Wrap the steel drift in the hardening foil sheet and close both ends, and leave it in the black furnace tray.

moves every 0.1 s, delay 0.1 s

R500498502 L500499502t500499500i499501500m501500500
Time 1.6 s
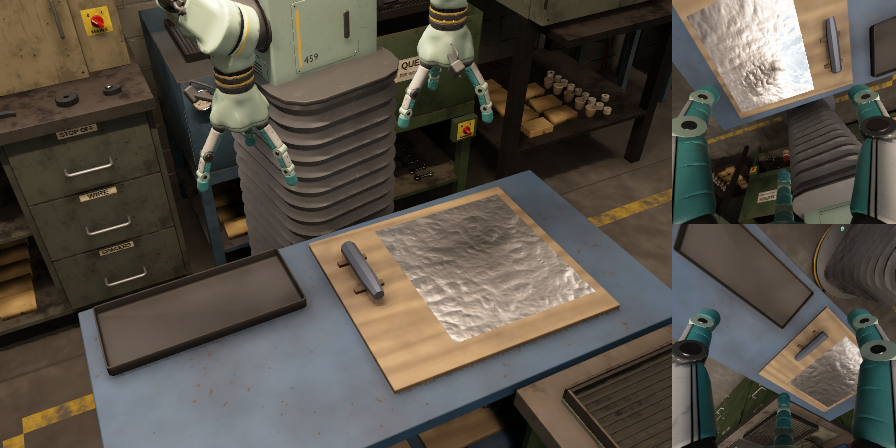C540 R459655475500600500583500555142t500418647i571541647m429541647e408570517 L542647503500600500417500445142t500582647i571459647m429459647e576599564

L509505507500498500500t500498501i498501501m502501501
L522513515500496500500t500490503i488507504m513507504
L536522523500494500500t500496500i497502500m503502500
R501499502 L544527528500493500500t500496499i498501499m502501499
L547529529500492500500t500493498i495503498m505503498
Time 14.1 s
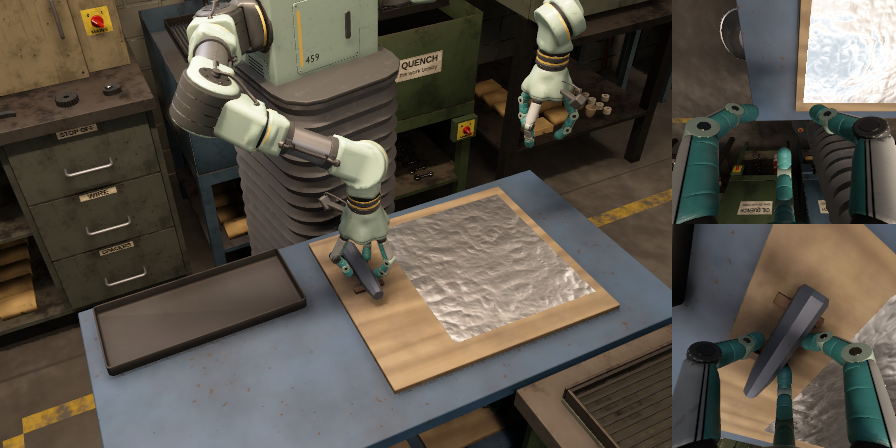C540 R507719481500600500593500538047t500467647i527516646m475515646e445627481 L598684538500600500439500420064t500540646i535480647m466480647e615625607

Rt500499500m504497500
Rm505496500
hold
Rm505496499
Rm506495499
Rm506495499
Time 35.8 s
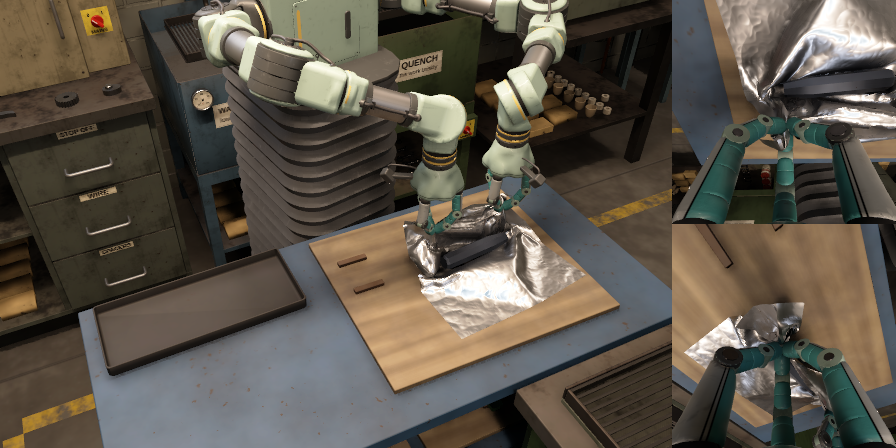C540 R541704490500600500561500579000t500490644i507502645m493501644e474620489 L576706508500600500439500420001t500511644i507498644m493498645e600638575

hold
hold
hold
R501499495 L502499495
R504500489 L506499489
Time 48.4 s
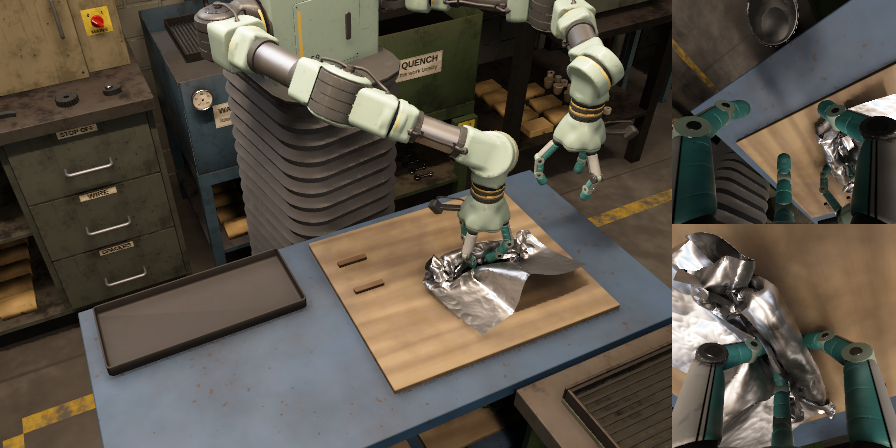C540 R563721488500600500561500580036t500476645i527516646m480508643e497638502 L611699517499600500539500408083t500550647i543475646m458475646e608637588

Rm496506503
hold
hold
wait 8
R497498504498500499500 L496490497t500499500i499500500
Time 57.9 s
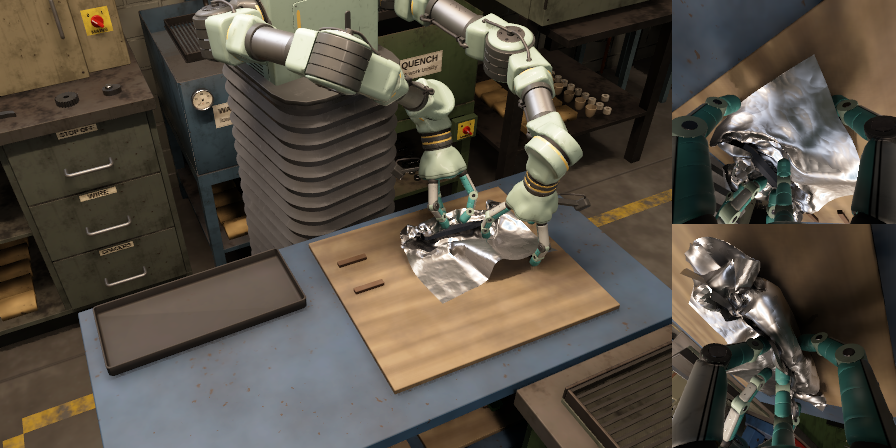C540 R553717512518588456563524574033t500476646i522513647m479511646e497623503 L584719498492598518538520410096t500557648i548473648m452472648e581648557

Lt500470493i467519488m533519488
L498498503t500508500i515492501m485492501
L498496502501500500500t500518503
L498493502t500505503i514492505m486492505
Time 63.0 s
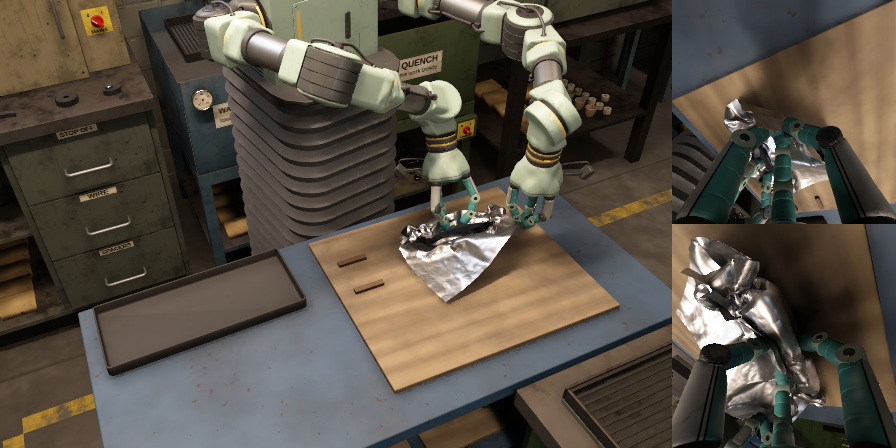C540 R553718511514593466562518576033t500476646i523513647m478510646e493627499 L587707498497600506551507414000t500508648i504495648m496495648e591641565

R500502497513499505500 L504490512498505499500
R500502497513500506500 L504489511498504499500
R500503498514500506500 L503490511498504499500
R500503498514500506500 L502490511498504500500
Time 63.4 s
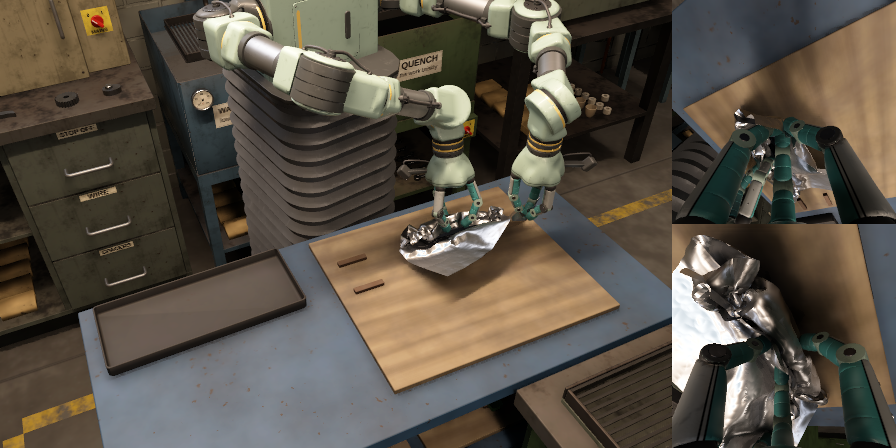C540 R553718511509597479561511578034t500476646i524514647m478509646e490630497 L588705501499600504547504412000t500507648i504495648m496495649e596639570

R500504498514500505500 L502490511498504500500
R499503498513500505500 L501490511498504500500
R499504498513500505500 L501489510498504499500
R499504498513500506500 L500489510498504499500
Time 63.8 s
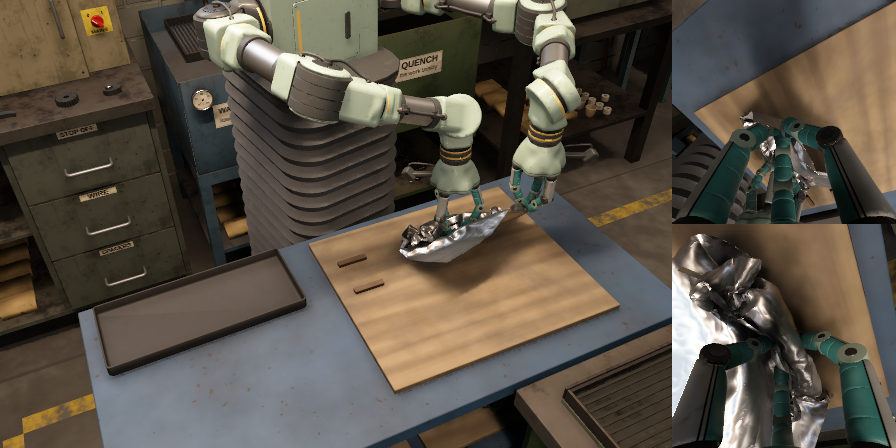C540 R554718510503600492561504579035t500476646i525515648m478509646e489633496 L589702504499600502543502410000t500507648i504495648m496496649e599637574

R500504498513500505500 L500489510498504499500
R499504500510500504500 L500491507
hold
hold
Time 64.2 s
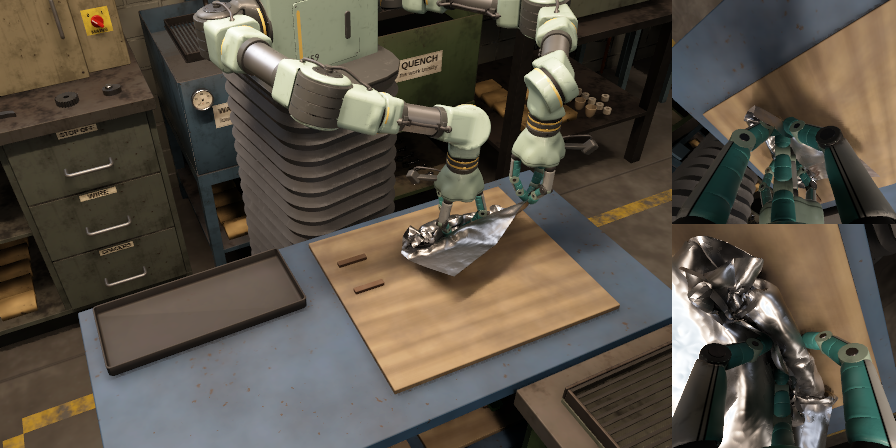C540 R554719509498600506561497579036t500477646i527516648m478509646e489636496 L589699507500600499539499408000t500508648i504495648m495495649e602635577

R498502502502500501500
hold
hold
hold
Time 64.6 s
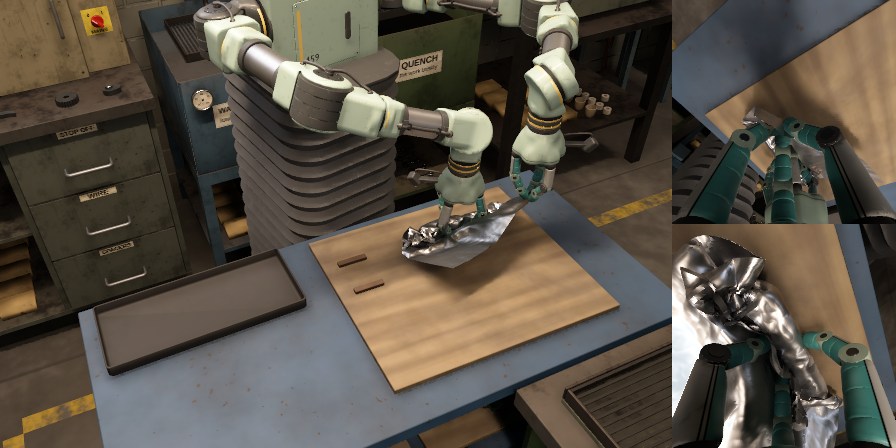C540 R554719509497600508561496579037t500476646i527516648m478510646e489637496 L589699507500600499539499408000t500507648i504495648m495496649e602635578

hold
hold
hold
hold
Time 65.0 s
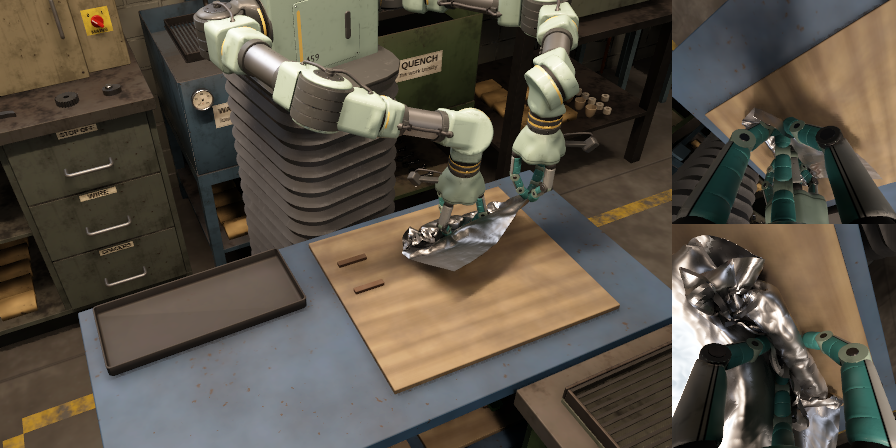C540 R554719509497600508561495579037t500476646i527516648m478510646e490637496 L589699507500600499539499408000t500507648i504495648m495496649e602635578

hold
hold
hold
hold
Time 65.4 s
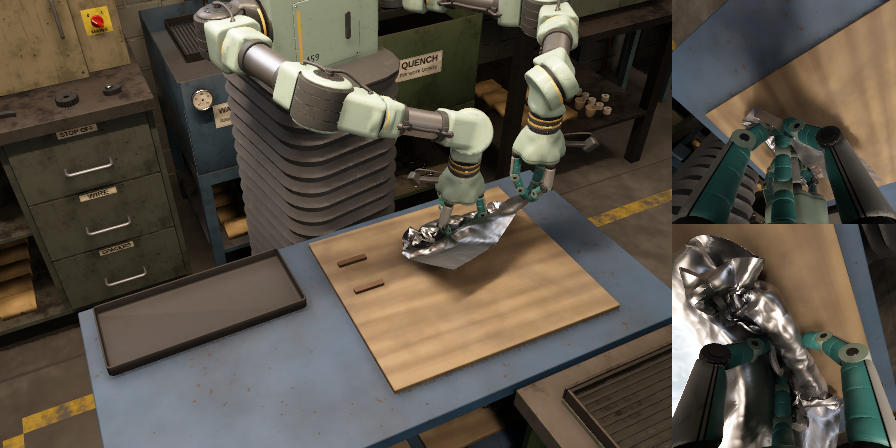C540 R554720509497600508561495579037t500476646i527516648m478510646e490637496 L589699507500600499539499408000t500507648i504495648m495496649e602635578

R499498501
L500500499
hold
hold
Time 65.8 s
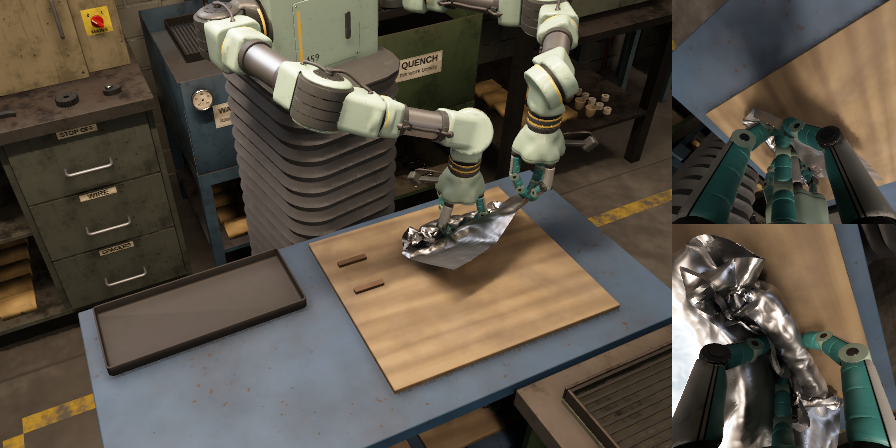C540 R554719509497600508561495579037t500476646i527516648m478510646e490637496 L589698508500600499539499408000t500507648i504495648m495496649e602635578

hold
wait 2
Rt500499500i495497498m501502500
Rt500498500i496498498m499503500
R498499501499500499500t500489500i504502498m491508500
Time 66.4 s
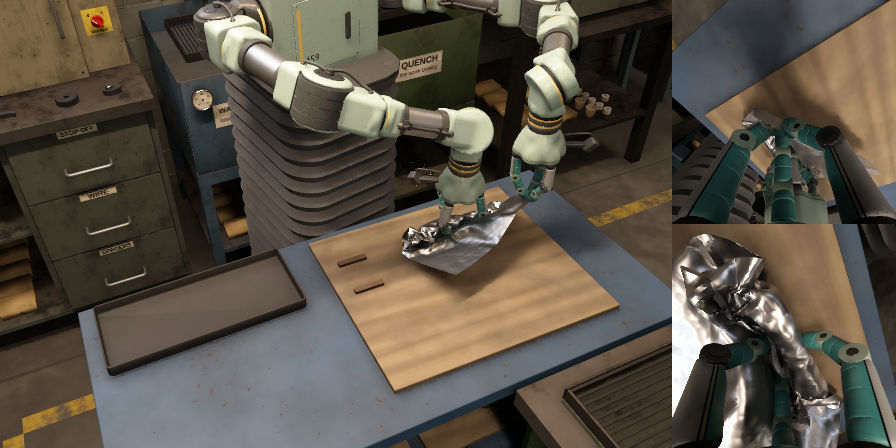C540 R554719509496600508561496579037t500476646i527516648m478510646e490637496 L589699507500600499539499408000t500507648i504495648m495496649e602635577

Rt500495500i499499499m496505500
R498498501t500488500i507504499m490509500
R498497501t500492500i503502500m494506500
R498493501499498499500t500484500i509505500m489507500
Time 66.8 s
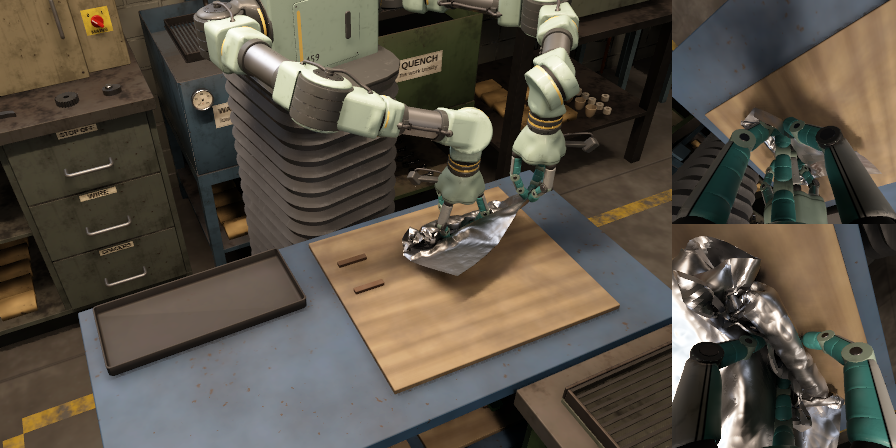C540 R554719509497600508561496579049t500468646i528516647m472516646e489637496 L589699507500600499539499408000t500507648i504495648m495496649e602635577

R498488501499495499500t500490500i504502500m496502500
R497480501498493499500t500488500i507504500m495502500
R495474500499493499500t500495500i505503500m496502500
R494470500499493499500t500501500
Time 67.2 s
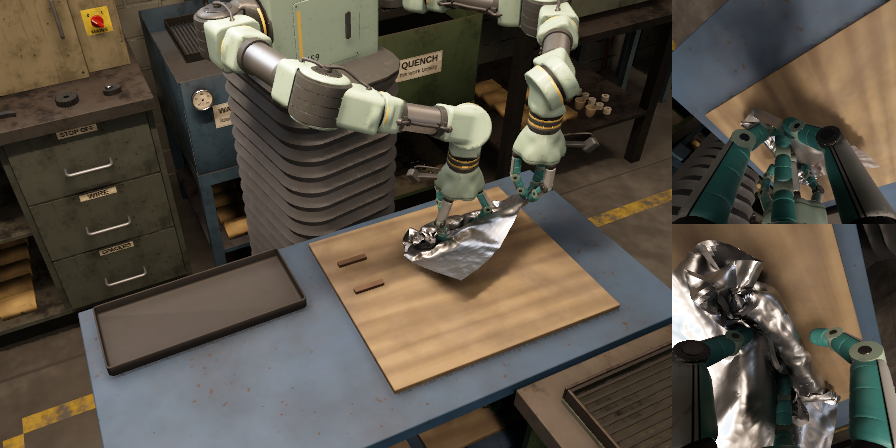C540 R554716510498600506557496582073t500451646i537521647m463521646e488633495 L590699507500600499539499408000t500507648i504495648m495496649e602635577

R493469498499492499500t500503500i503502500m497502500
R493470495500488499500m498501500
R492471491501483499500t500499500i502501500m498501500
R490472485502479499500t500499500
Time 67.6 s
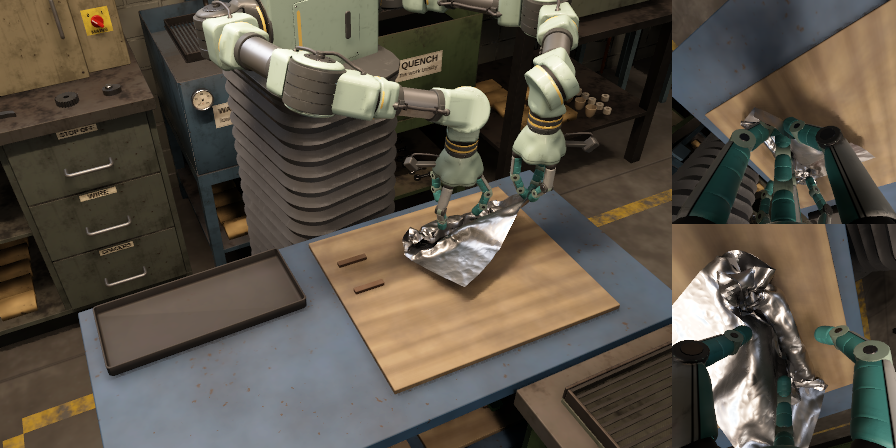C540 R552708509498600505551496586077t500453646i540523647m460523646e486628495 L589699507500600499539499408000t500507648i504495648m495496649e602635577

R488472479502477499500t500498500i502501500m498501500
R487474474502476499500
R487476471502476499500t500498500i502501500m498501500
R487481470502476499500
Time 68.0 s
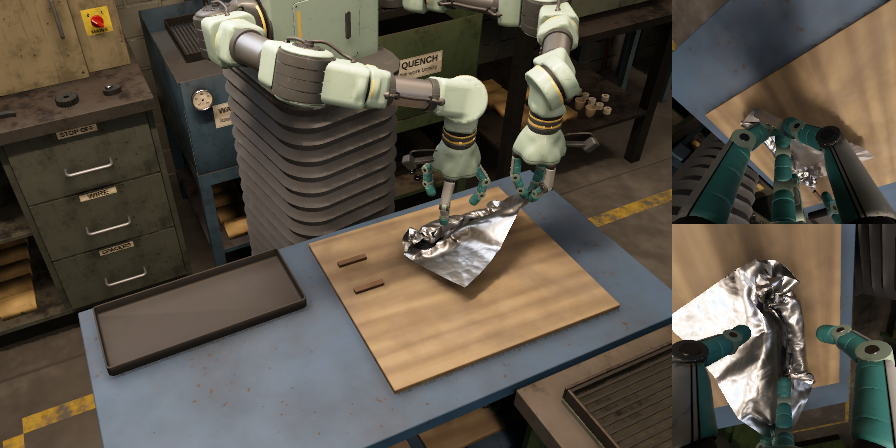C540 R549700503498600507530494595081t500451646i542524647m458524646e482623493 L590699507500600499539499408000t500507648i504495648m495496649e602635577

R489485469502476499500t500498500i502501500m498501500
R492491469502477499500i502501500
R495495467502478499500t500498500i503502500m498501500
R497498464503479499500i502501500
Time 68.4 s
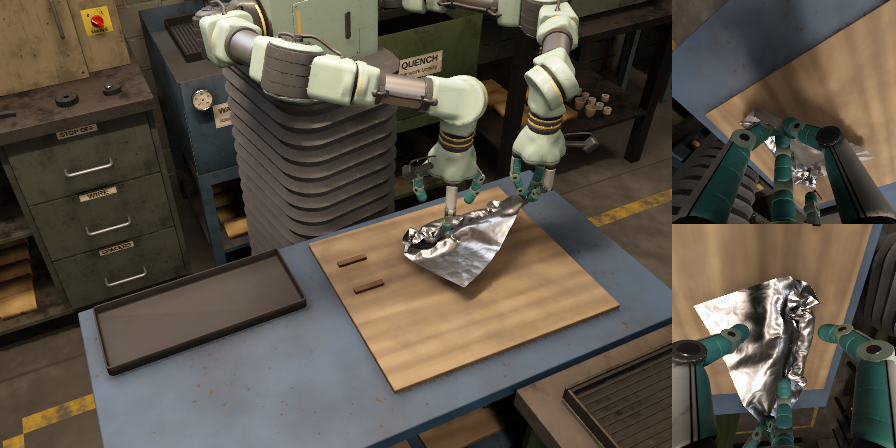C540 R546695493497600509503491600085t500449646i544525647m456525646e479620492 L589699507500600499539499408000t500507648i504495648m495496649e602635577

R499500462503480499500t500497500i502501500m497501500
R501501463503480499500m498501500
R502502466503480498500t500497500i502501500m497502500
R503502473503480498500i502501500
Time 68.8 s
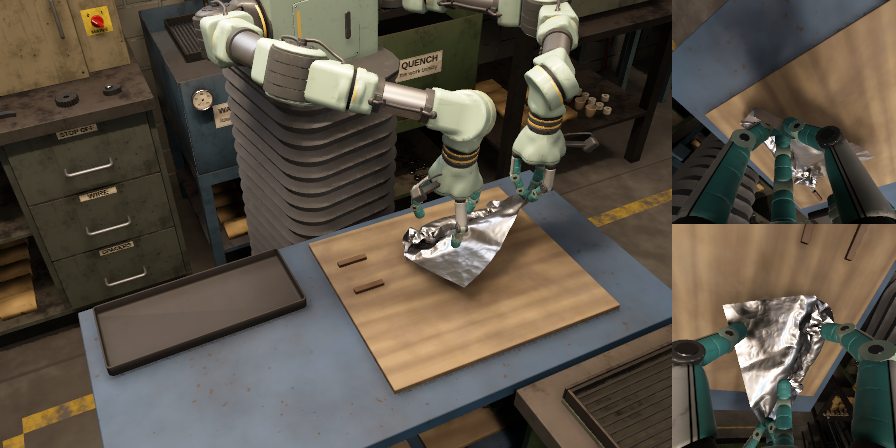C540 R546695483496599511484488598090t500447646i546526647m454526646e480622492 L589699507500600499539499408000t500507648i504495648m495496649e602635577

R502502479502481498500m499501500
R501504488501486499500
R499507495
R498511499500496500500
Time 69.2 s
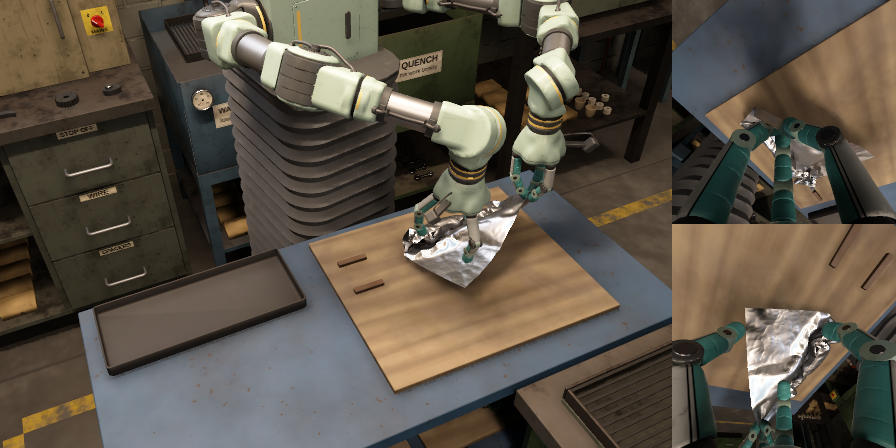C540 R547696475495599513465486593093t500445646i547527647m453527646e485625494 L589699507500600499539499408000t500507648i504495648m495496649e602635577

R498515501
R498519502
R498523502
R497526502
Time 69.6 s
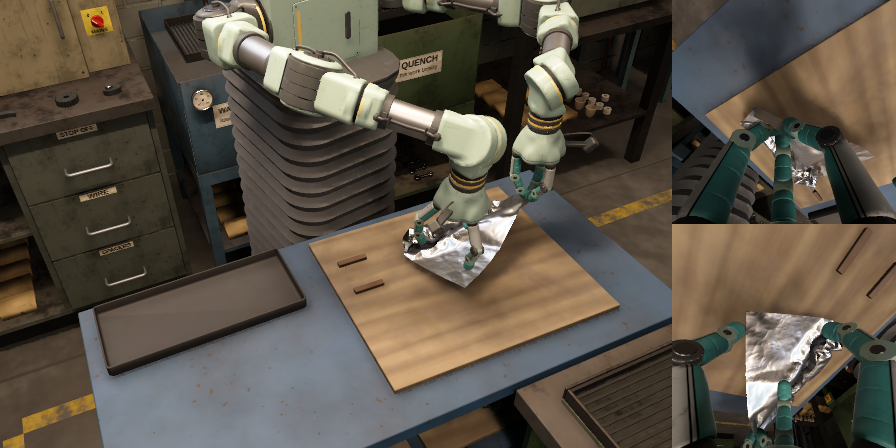C540 R547701475495599513462486591094t500445646i547527647m453527646e486628494 L589699507500600499539499408000t500507648i504495648m495496649e602635578

R497526502
R497520502
hold
hold
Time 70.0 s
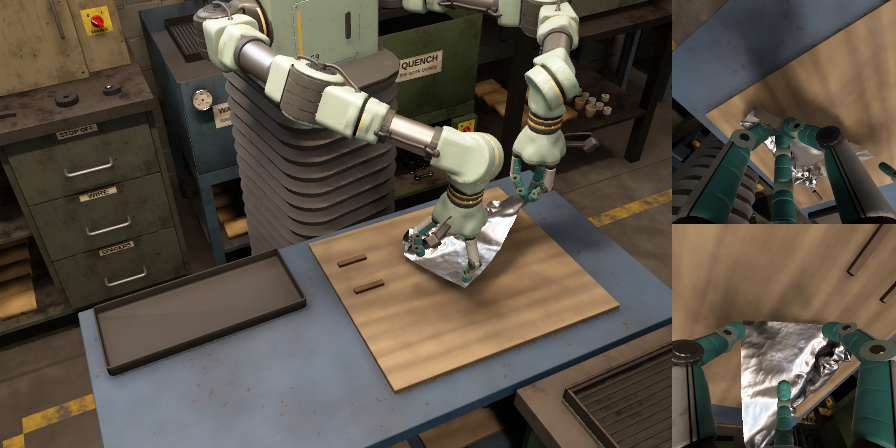C540 R547708475495599513462486591094t500445646i547527647m453527646e486633494 L589699507500600499539499408000t500507648i504495648m495496649e602635578

hold
hold
R503499503500496499500t500497500i504502500m497502500
R507499505500492499500
R509500506501488498500t500490500i509505500m491505500
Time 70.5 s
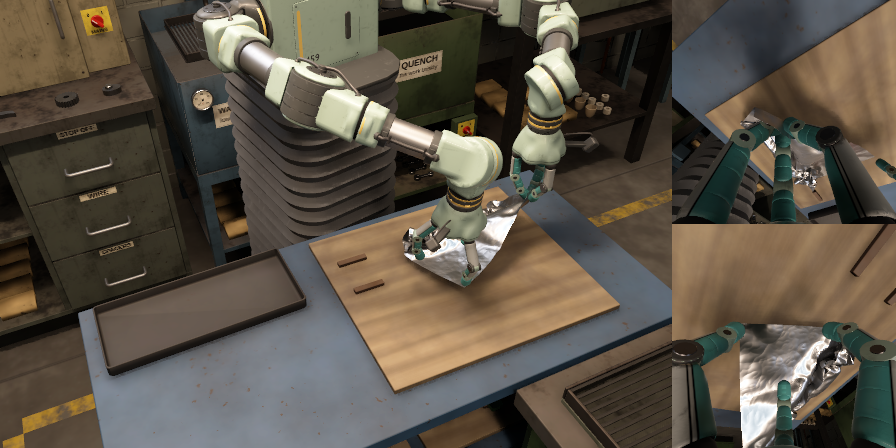C540 R547710475495599513462486591095t500444646i548528647m452528646e486634494 L589699507500600499539499408000t500507648i504495648m495496649e602635578

R507500505501486498500t500497500i503502500m497502500
R503504503501488498500t500493500i506504500m493504500
R500508502501489499500t500498500i501501500m498501500
R497514501501491499500t500494500i505503500m495503500
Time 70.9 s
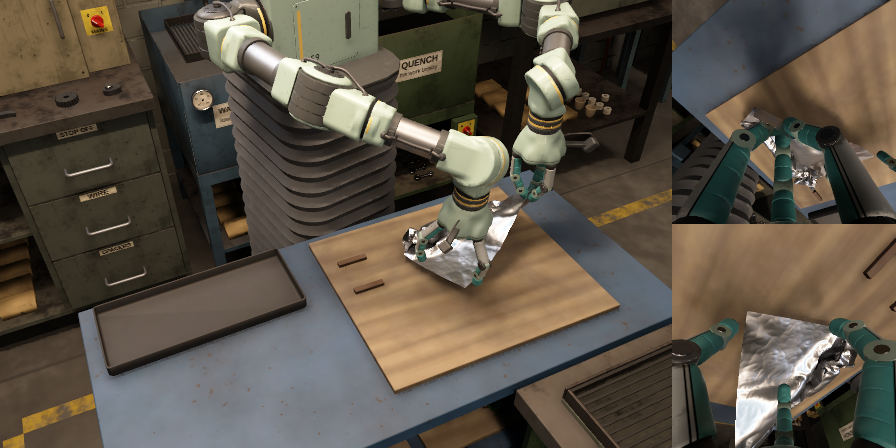C540 R550710476495599513450486585110t500437646i554531647m446532647e489635496 L590699507500600499539499408000t500507648i504495648m495496649e602635577

R495517500501492499500t500498500i502501500m498501500
R495517501501492499500t500496500i504502500m496502500
R495514502501493499500t500502500i499499500m501499500
R495509503502495500500
